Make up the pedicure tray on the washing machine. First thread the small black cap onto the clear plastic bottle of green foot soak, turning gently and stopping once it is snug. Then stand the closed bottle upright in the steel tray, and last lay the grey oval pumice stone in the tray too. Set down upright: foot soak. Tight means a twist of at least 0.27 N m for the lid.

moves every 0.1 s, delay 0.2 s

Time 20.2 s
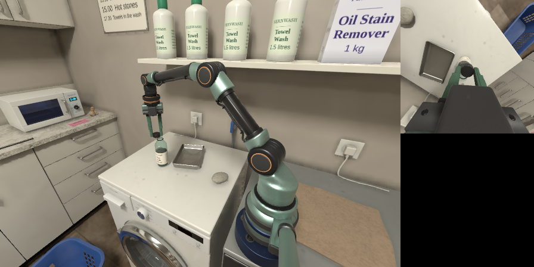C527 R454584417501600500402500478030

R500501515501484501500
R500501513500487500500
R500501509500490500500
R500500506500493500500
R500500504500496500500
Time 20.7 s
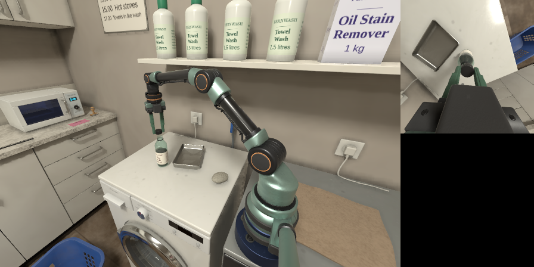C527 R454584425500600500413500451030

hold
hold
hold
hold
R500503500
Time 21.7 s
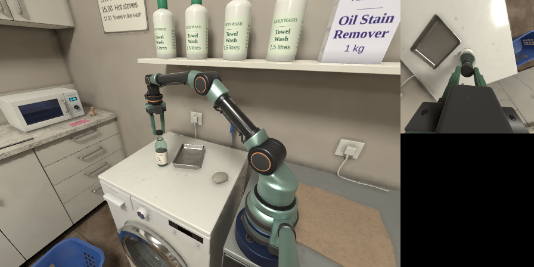C527 R454586426500600500415500447030

R500503501
R500501500
hold
hold
hold
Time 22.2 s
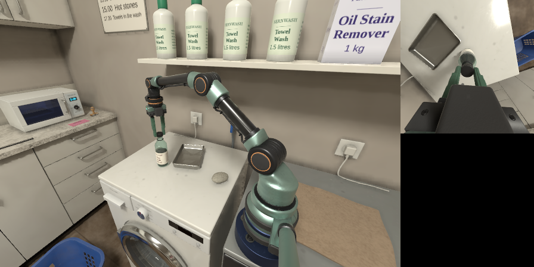C527 R454588427500600500415500447030

hold
R500501500
R500502500
R500502499
R500502499
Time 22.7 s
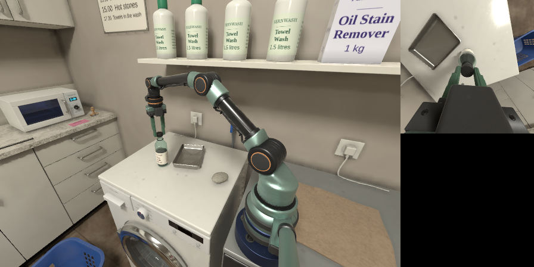C527 R454589427500600500415500447030

R500502500
R500503500
hold
R500502500
R500502500
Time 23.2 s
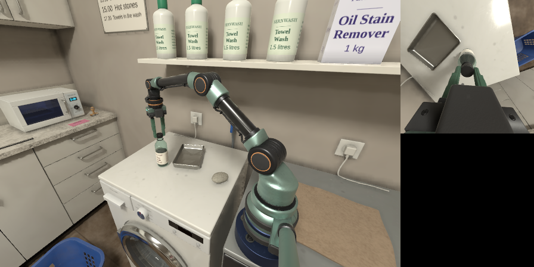C527 R454590426500600500415500447030

R500503500
R500503500
hold
R500502500
R500503500
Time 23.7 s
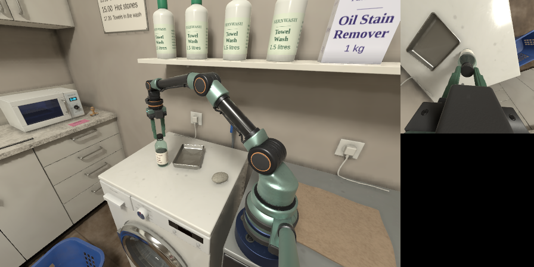C527 R454591426500600500415500447030

R500500500
hold
hold
hold
hold
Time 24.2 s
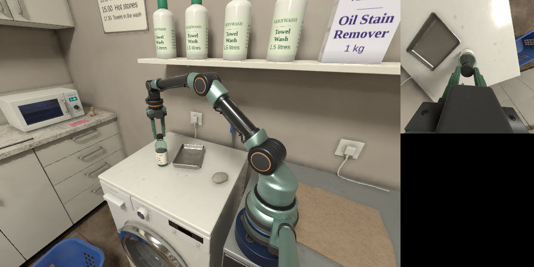C527 R454591426500600500415500447030

hold
hold
R500502500
R500504500
R500505500500509500500
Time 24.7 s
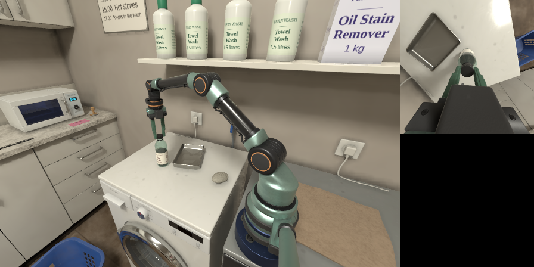C527 R454591426500600500415500447030

R500506500500520500500
R500506500500526500500
R500505500500527500500
R500505500500527500500
R500505500500528500500
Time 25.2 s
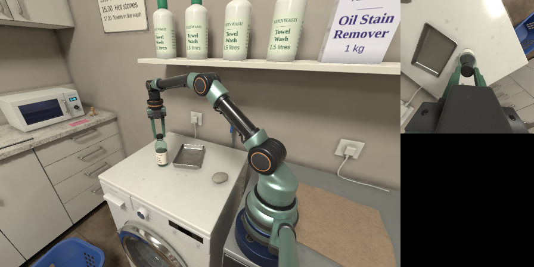C527 R454591427500600500404500472030

R500505500500528500500
R500505500500527500500
R500505500500527500500
R500505499500528500500
R500505499500528500500
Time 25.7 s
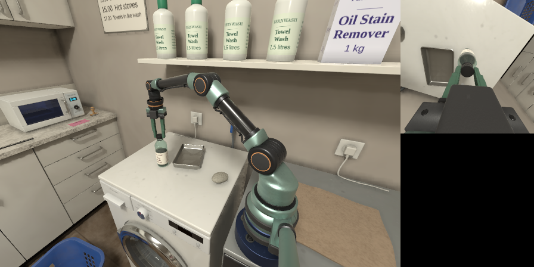C527 R454591427500600500402500521030

R500505500500528500500
R500505500500527500500
R500505500500527500500
R500505500500528500500
R500505500500528500500
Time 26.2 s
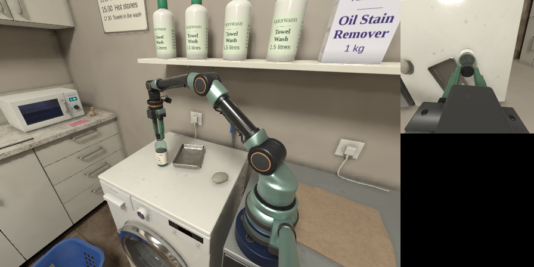C527 R454591427500600500425500566030

R500505499500527500500
R500505499500527500500
R500505500500528500500
R500505500500528500500
R500505500500528500500
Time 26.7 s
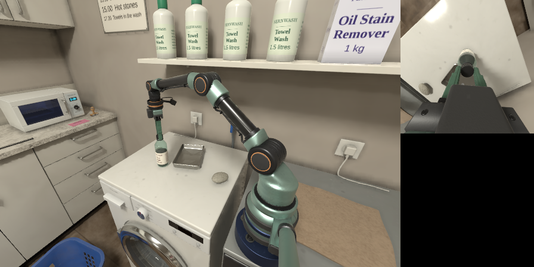C527 R454591427500600500461500592030

R500505500500527500500
R500505500500527500500
R500505500500528500500
R500505500500528500500
R500505500500528500500
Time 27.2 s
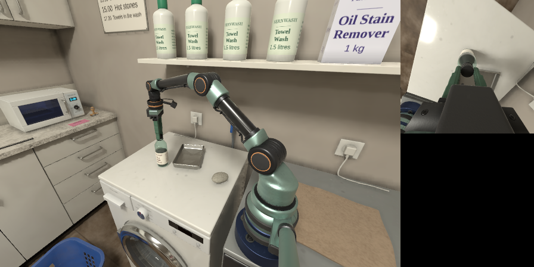C527 R454591427500600500515500599030

R500505500500527500500
R500505500500527500500
R500505500500528500500
R500505500500528500500
R500505500500527500500
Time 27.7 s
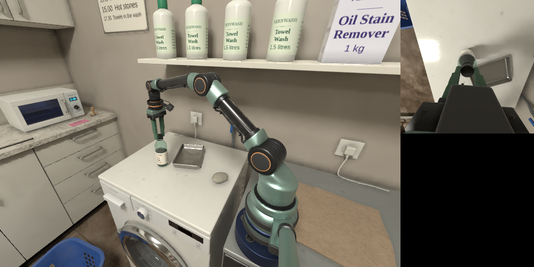C527 R454592427500600500560500580030

R500505500500527500500
R500505500500528500500
R501505500500528500500
R501505500500528500500
R501505500500527500500
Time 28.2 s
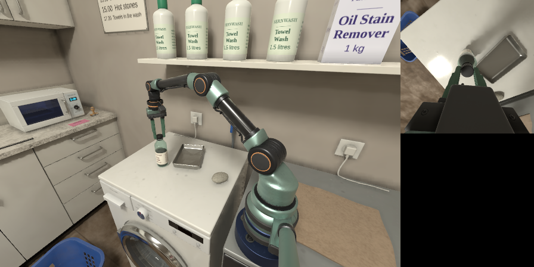C527 R454592427500600500591500541030

R500505500500519500500
hold
R501505500
hold
R501505500500501500500
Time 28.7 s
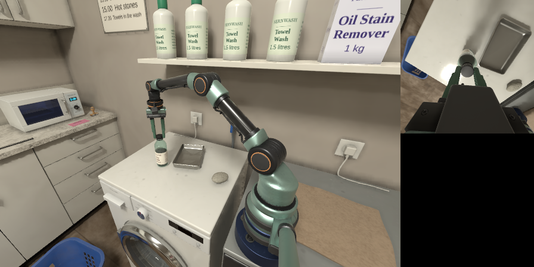C527 R454592427500600500599500511030

R501505500500507500500
R501506500500515500500
R501506500500520500500
R501506500499522499500
R501506500499522499500
